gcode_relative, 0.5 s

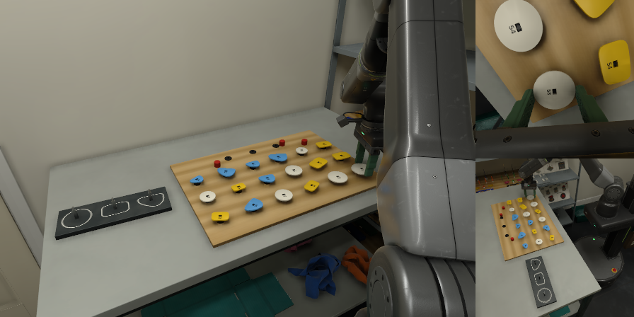R 525 -359 36, 1 0 -100, 95 -31 1, 57. Base. Camera -32 250 519, 80 -31 -52, -37 -93 -2

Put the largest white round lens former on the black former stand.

G91 G1 X0.2 Y2.7 Z21.9 A0.0 B0.0 C0.0 S53.0
